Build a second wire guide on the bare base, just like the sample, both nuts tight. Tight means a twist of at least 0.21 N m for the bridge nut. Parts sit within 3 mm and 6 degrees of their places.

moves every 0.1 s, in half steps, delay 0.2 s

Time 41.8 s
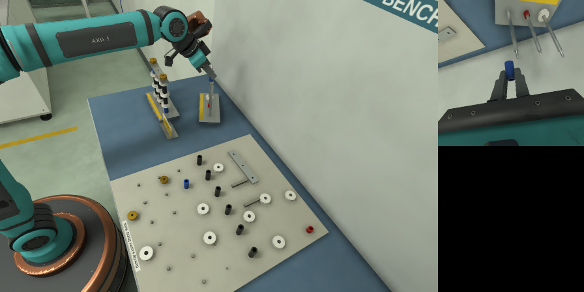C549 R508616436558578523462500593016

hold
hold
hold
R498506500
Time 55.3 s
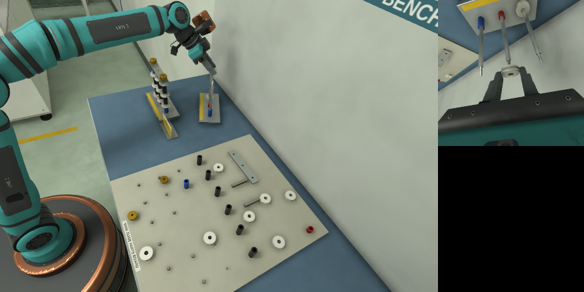C549 R508625454563578503495500600035

R498524499
R500514498
hold
hold
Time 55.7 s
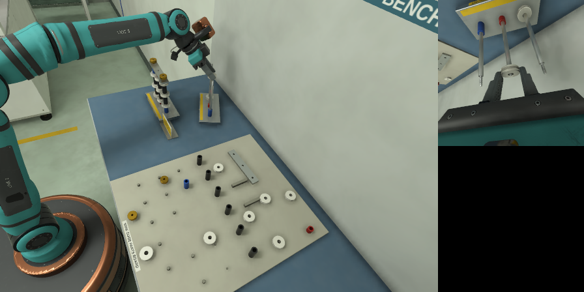C549 R508630454563578503495500600035

R498498499
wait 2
R498510499
R500528498
R500558498
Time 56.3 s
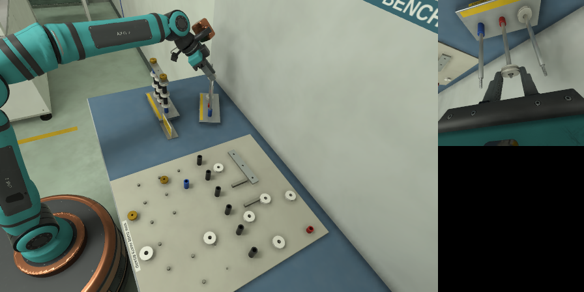C549 R508630454563578503495500600035

R500584498
R498600499
R498606499
R498590499
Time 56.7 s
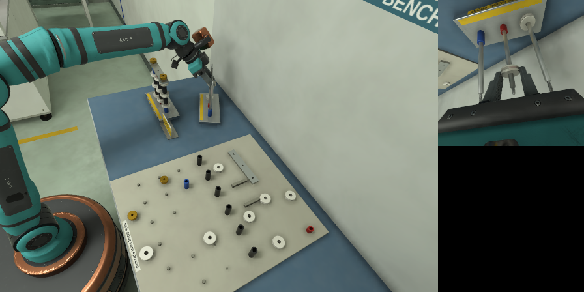C549 R508642454563578503496500600035

R498568499
R498540499
R498520499
hold
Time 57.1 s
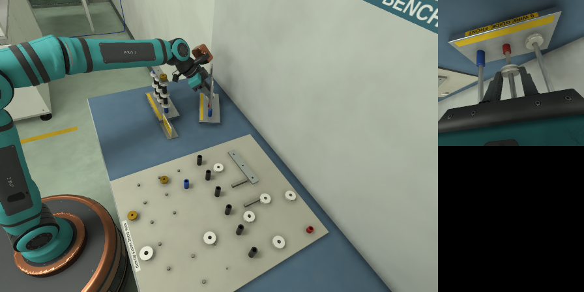C549 R508655454563578503495500600035

R500502498500500500510
R500498498500500500509
R500498498
hold
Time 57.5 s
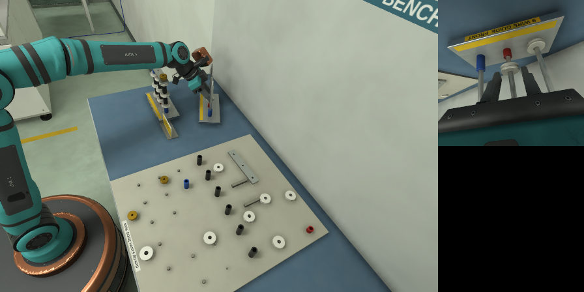C549 R508656454563578503495500600044

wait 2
R498486499
R498470499
R498438499
R498410499
R500384498
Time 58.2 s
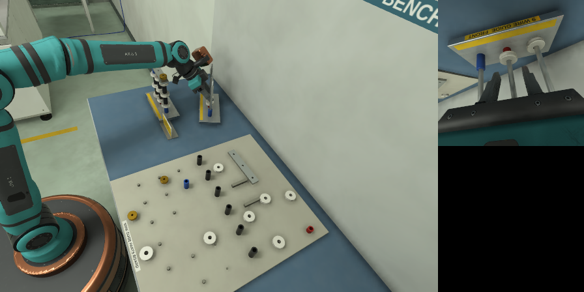C549 R508655454563578503495500600044

R500368498
R499360496
R498362490
R495386464
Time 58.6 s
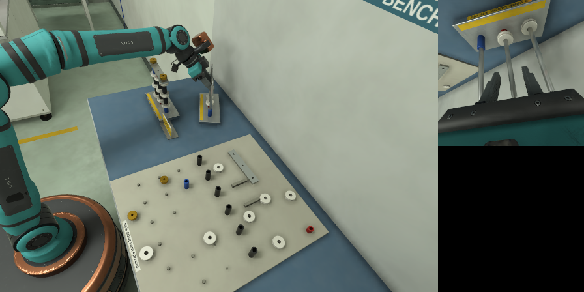C549 R508637453563578503495500600044

R494416432
R491452397
R488480373500500498497
R487502361500500500497
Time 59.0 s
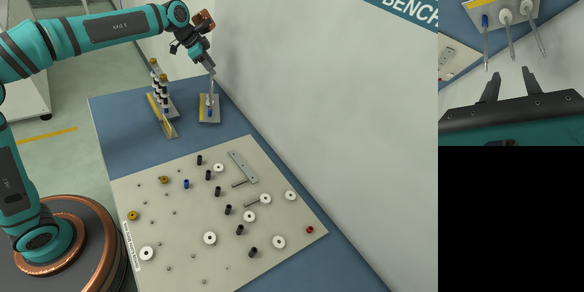C549 R507620448563578503495500600044

R486516357
R487530357
R486540362498500500496
R485552366
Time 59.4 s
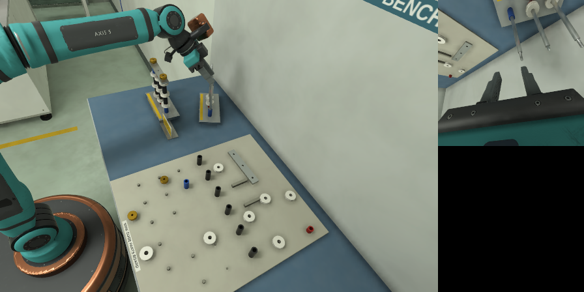C549 R506619429563578503495499600041

R486562370498500500497
R487572376
R488580382500502500496
R488586388
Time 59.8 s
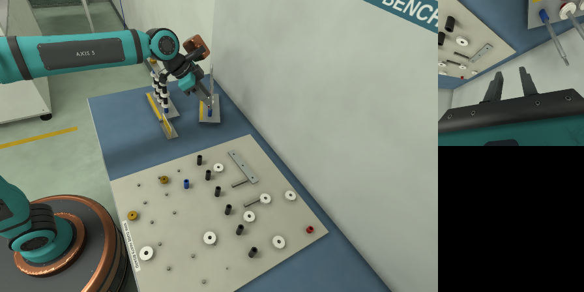C549 R504629405563578503495500600034

R487590392
R488586400
R489580412
R491562430
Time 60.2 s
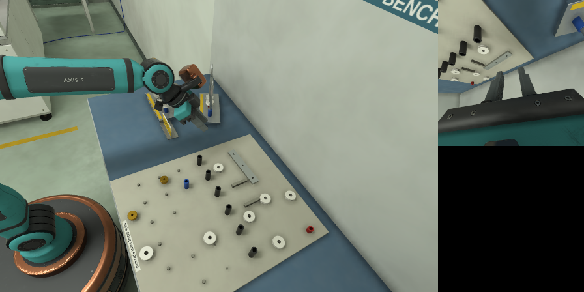C549 R503641389563578503495500600030

R493544452
R495524472
R495510487
hold
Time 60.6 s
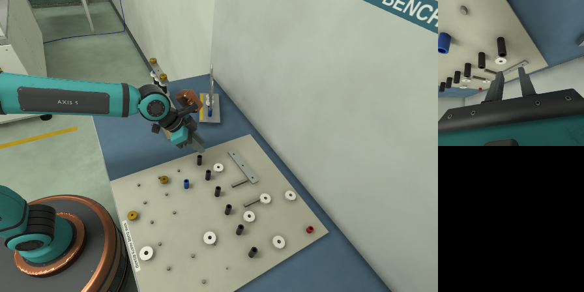C549 R502653376563578503495500600030

R497498497
hold
hold
R498508499
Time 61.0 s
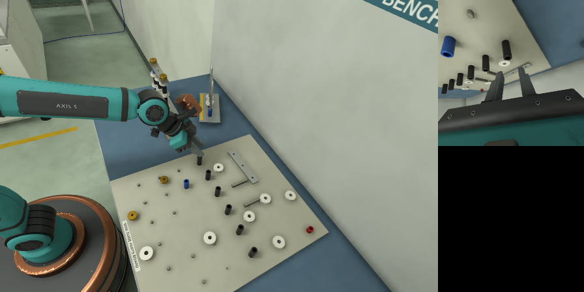C549 R501654375563578503496500600030

R498520499
R498540499
R498554499
R498554499
R498544499
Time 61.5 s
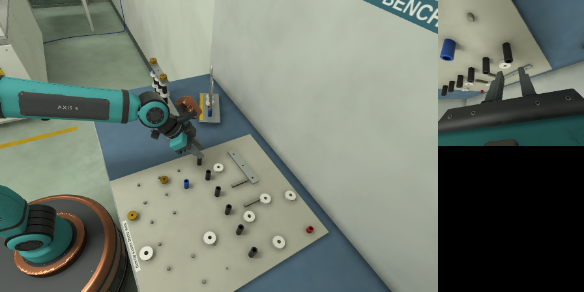C549 R501656375563578503496500600030

R498530499
R498516500
R498508500
hold
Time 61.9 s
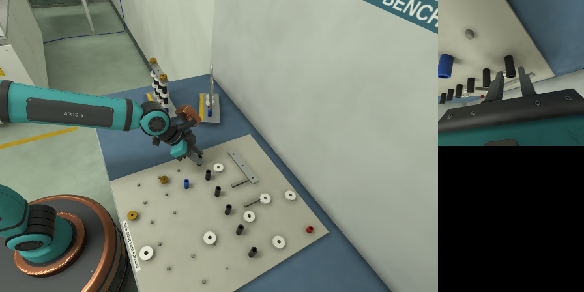C549 R501665375563578503496500600030

hold
R498498499500500500471
hold
hold
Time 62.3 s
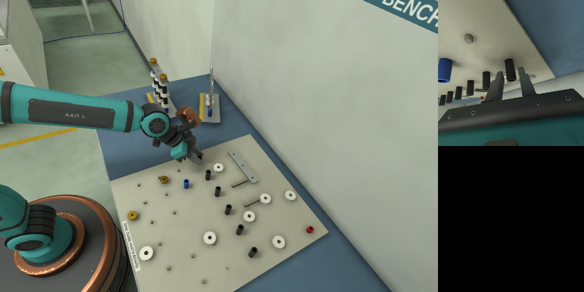C549 R501666375563578503496500600030

hold
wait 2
R498484500
R499470502
R500442515
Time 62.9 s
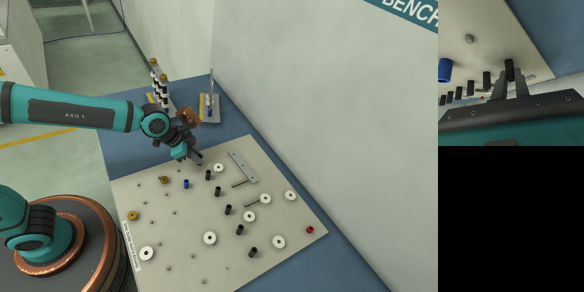C549 R501666375562578503496500600016

R500420531
R502406559
R503406586
R504408606
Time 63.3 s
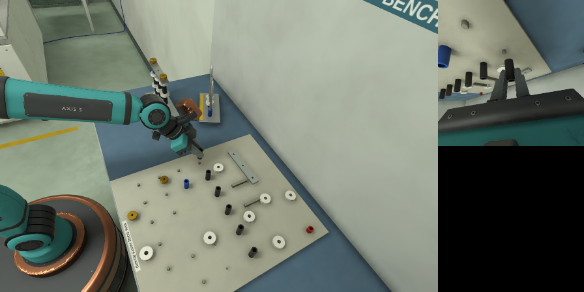C549 R501657378562578503496500600016

R504410614
R505408616
R505408616
R506410618
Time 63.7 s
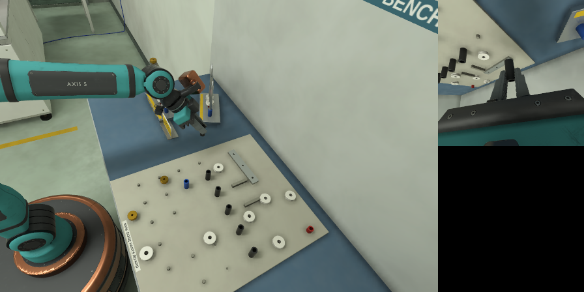C549 R502643394562578502496500600016

R505410616
R505410616
R507410616
R506416620
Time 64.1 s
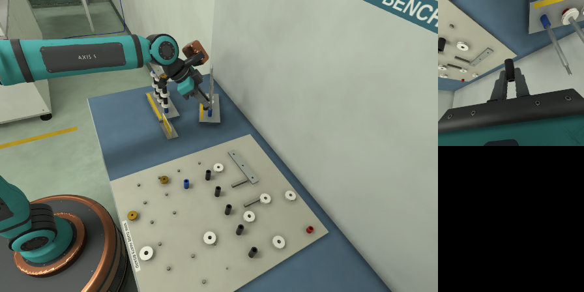C549 R504627415562578502496500600016

R507424624
R507440630
R507456632
R508474634
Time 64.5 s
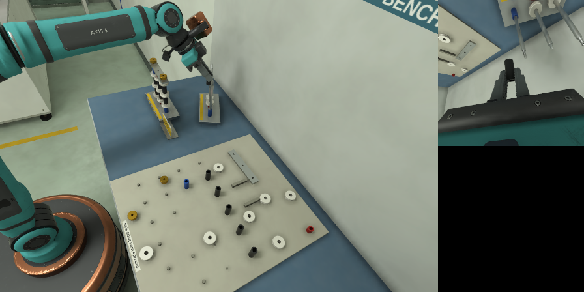C549 R505616432562578502496500600016

R507490632
R506506627
R505518614
R504522588
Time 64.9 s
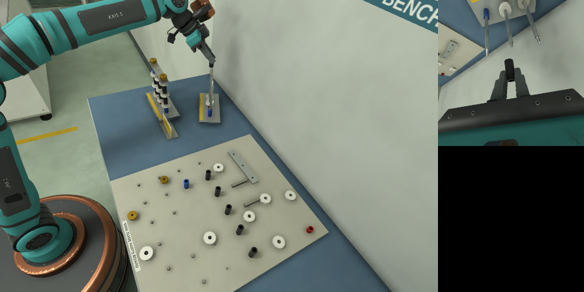C549 R506612453562578502496500600016

R501520562
R500512533
R500504515
hold
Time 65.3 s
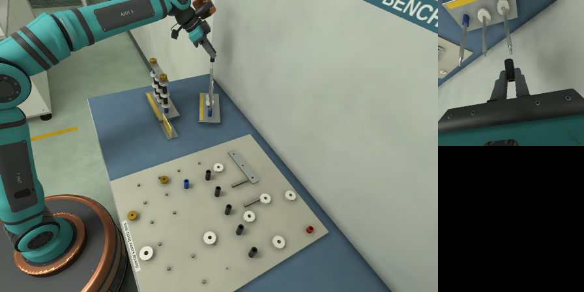C549 R507616467562578502496500600016

hold
hold
R500506498
R500514498
R500526498
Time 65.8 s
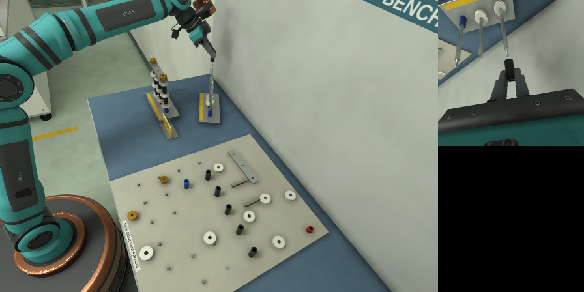C549 R507616469563578503496500600016

R500534498
R500538498
R499536496
R499528496
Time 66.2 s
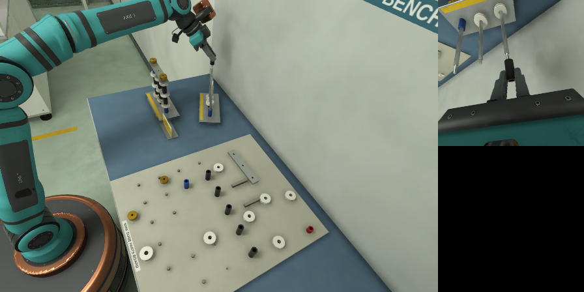C549 R507621469563578503496500600016

R500520498
R500512498
hold
hold
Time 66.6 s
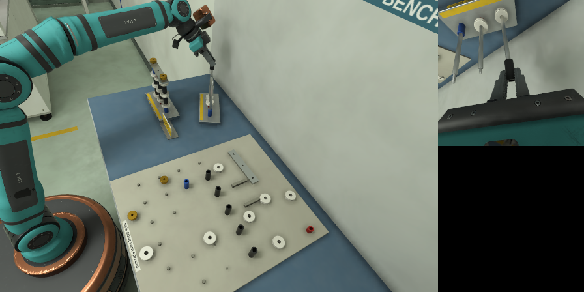C549 R508626469563578503496500600016

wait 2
R498510499
R498526499
R498554499
R498580499
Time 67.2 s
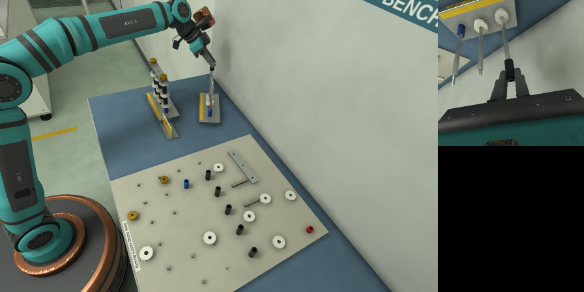C549 R508626469562578503496500600016

R500600498
R500610498
R500612498
R498608499
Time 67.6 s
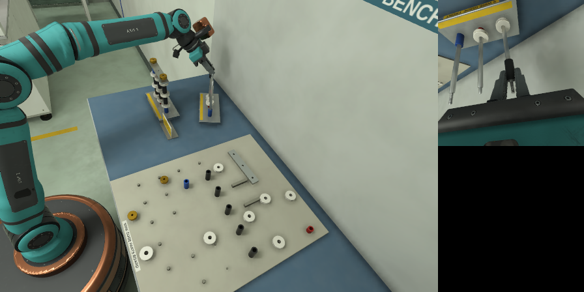C549 R508640469563578503496500600016

R497588497
R497564497
R497538497
R500520498
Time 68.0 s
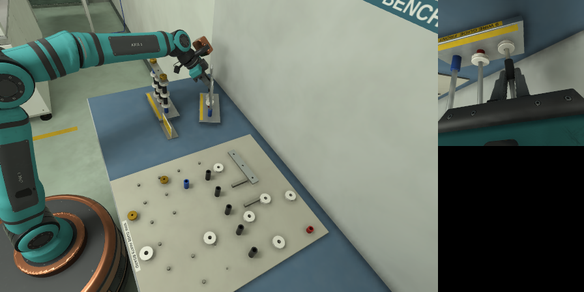C549 R508655469563578503496500600016

hold
R500504498500500500510
R498500499500500500509
hold
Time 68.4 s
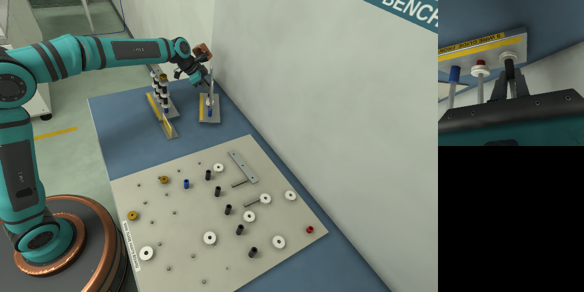C549 R508660469563578503496500600016

hold
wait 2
R489494497
R474486496
R455464495
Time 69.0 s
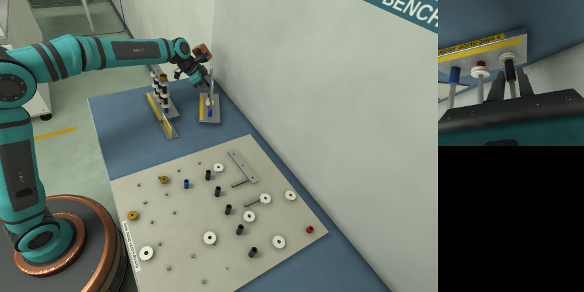C549 R507660469563578503496500600025

R444440491
R455406487
R475382482
R498366476
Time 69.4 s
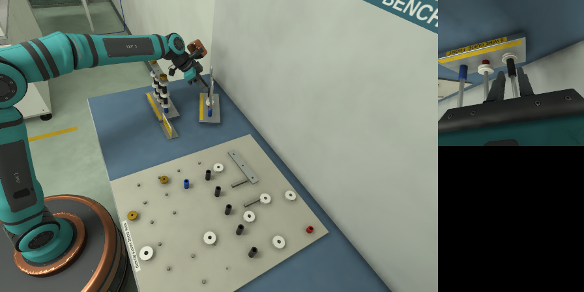C549 R501655468563578503496500600025

R514362466
R531368449
R543382432500500500503
R558408411
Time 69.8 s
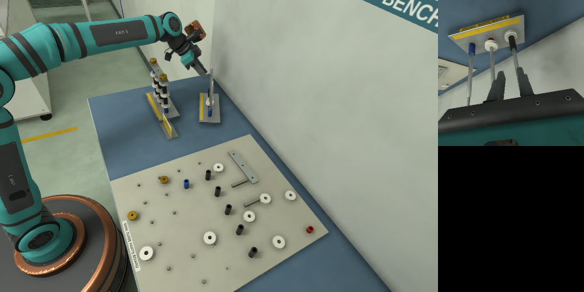C549 R500635464562578503495500600025

R567438397
R575472387
R578500382500500498504
R580520381
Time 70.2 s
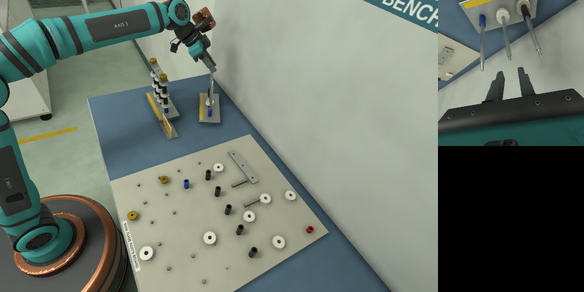C549 R509621451562578503495500600028

R578532380
R578536382
R576538381500500500503
R576540383
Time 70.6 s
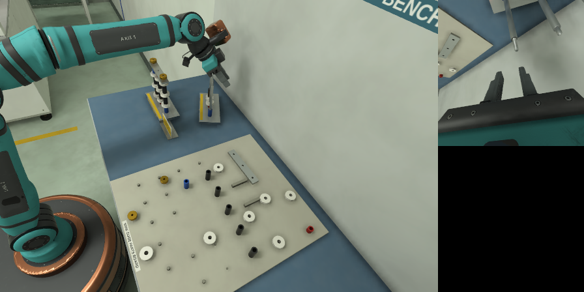C549 R522624432563578503495500600032

R577538383
R577540383
R577540383500500498504
R577540383
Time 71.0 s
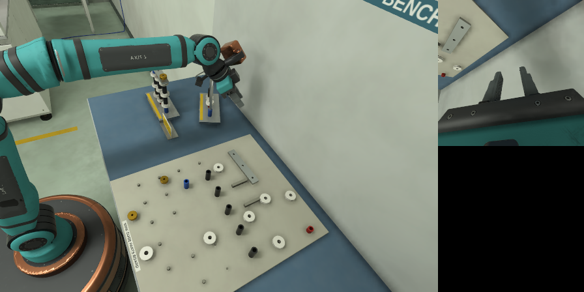C549 R537631411562578504495500600035

R577540383
R575540384
R575538382498502500503
R575538384
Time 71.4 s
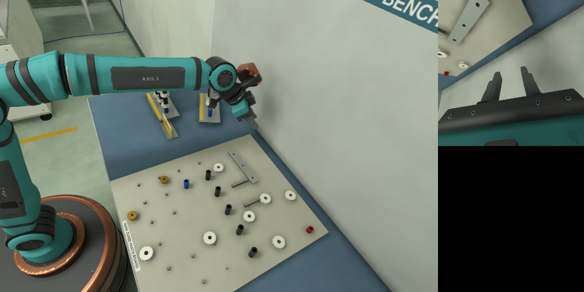C549 R548638395563578504495499600039

R577540383
R576538383500500498500
R576540384500500498503
R573542385
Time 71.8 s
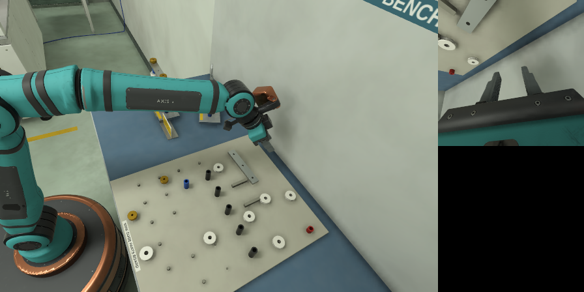C549 R560644376562578503495500600042

R572544390
R566548398
R558548410
R543542430
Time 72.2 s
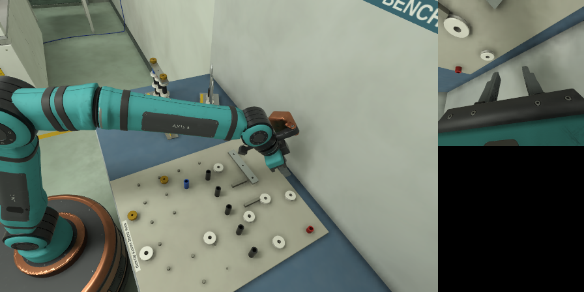C549 R573652358562578503495500600045

R529534452
R514518474
hold
hold
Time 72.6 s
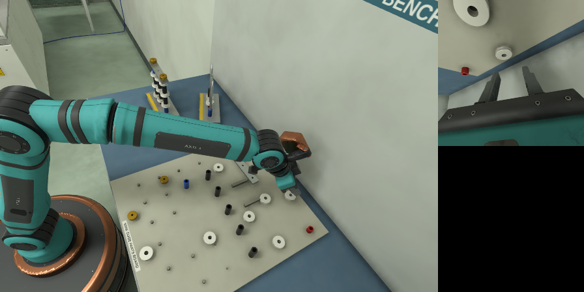C549 R580659347562578503495500600045

hold
hold
R498506499
R497516497
R497534495
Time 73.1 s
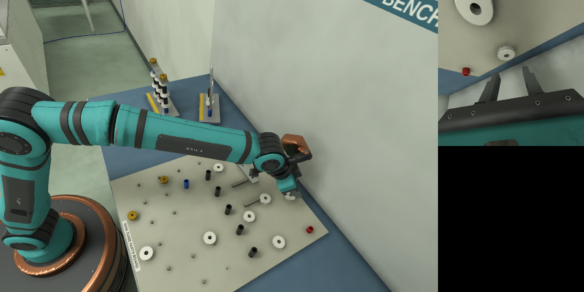C549 R580660347563578503495500600045

R495546495
R495546497
R496536499
R498524499
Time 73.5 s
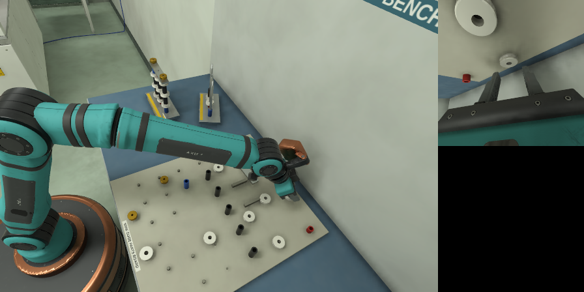C549 R580665346563578503495500600045

R498512499
hold
hold
hold
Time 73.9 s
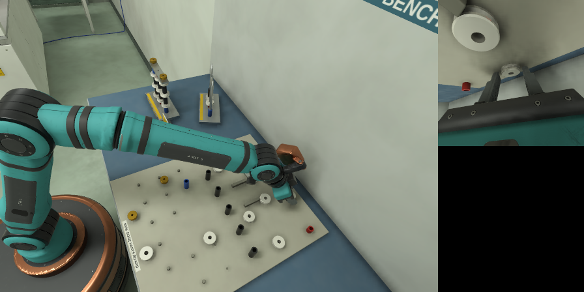C549 R580670346563578503495500600045

R498498500500500500460
R498498500500500500460
R498496500500500500466
hold
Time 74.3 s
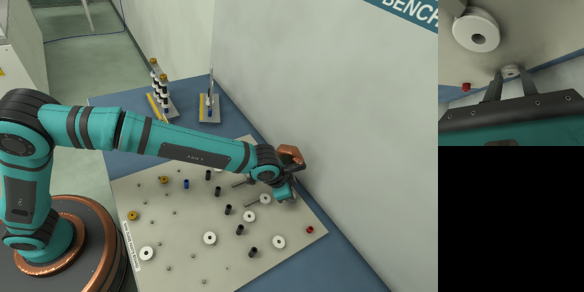C549 R580670346563578503495500600034

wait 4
R496496501
hold
hold
R496482501
R495468503
R485442516
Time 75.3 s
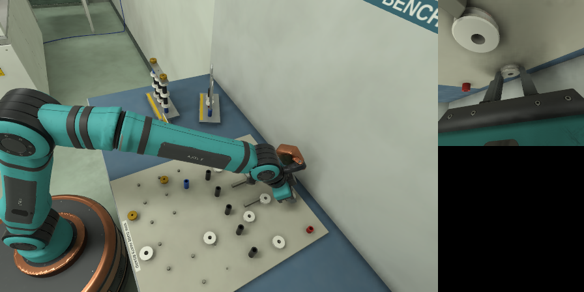C549 R580670346563578503495500600033

R473426533500498500500
R453422561500494500500
R432428585500492500500
R419434602500490500500
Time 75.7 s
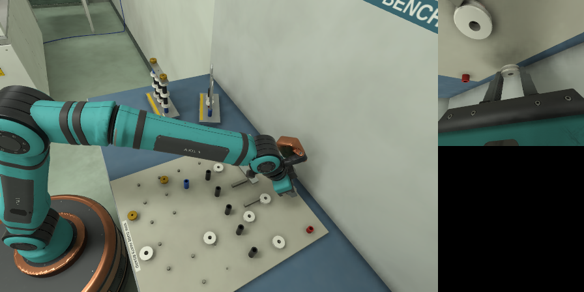C549 R577660350562578503494500600033

R414440608500490500500
R413440611502490500500
R412442612502490500500
R413442612502490500500
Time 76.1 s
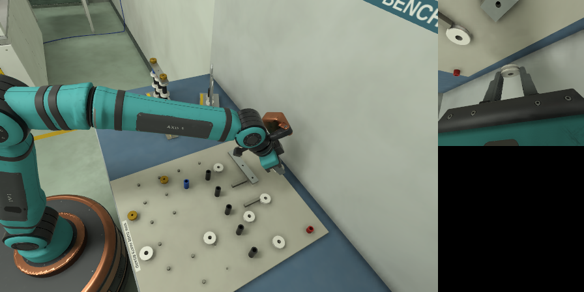C549 R564651367563578506489501599033

R411440611500490500500
R412440611500490500500
R411442612500490500500
R412442611500490500500
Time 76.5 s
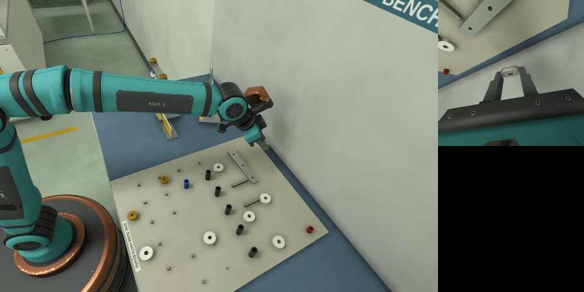C549 R553643382562578509485500599033

R413442611502490502500
R413440610502490502500
R412440611502490500500
R412442611500490500500
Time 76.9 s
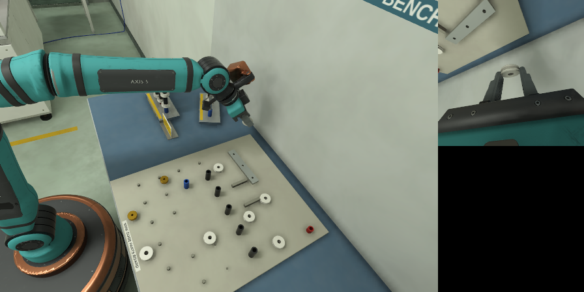C549 R537633402561578513479500598033

R411442612500490500500
R412442611500490500500
R413444610500490500500
R417454605502492500500
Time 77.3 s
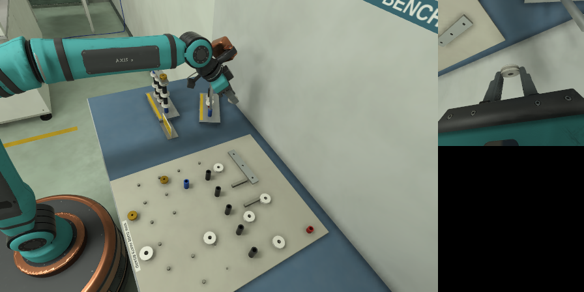C549 R525625417561578516475500597033

R422470597502492500500
R441490574
R458504552
R478508528
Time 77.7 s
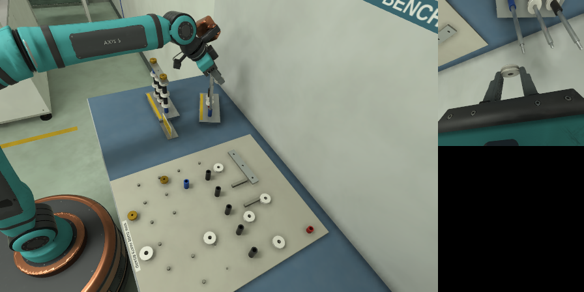C549 R512619436560578519470500595033

hold
hold
hold
hold
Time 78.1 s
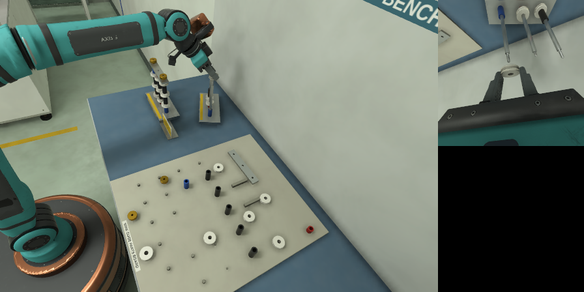C549 R509620439560578519469500595033

hold
R498498498
hold
R498500498
hold
R498498498
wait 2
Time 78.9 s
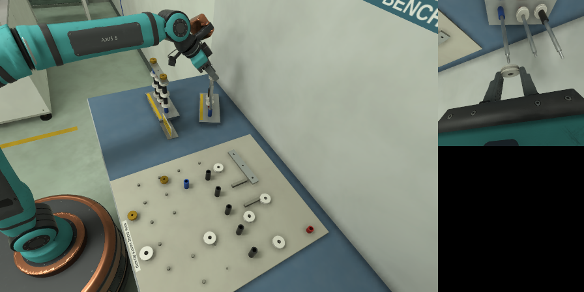C549 R509620439560578519469500595033

R498504498
R498514498
R498526498
R498534498
R498538500
R498536500
